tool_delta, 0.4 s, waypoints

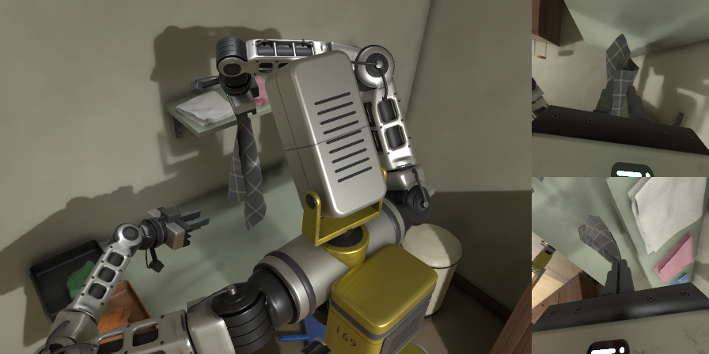R -57 515 923, 6 90 43, -35 -39 85, 2. L -163 727 796, 65 31 70, -73 0 68, 24. Base. Camera 917, 0 60 80, 100 0 0

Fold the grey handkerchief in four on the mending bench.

R503509504500513504503 L500500499 B500500500
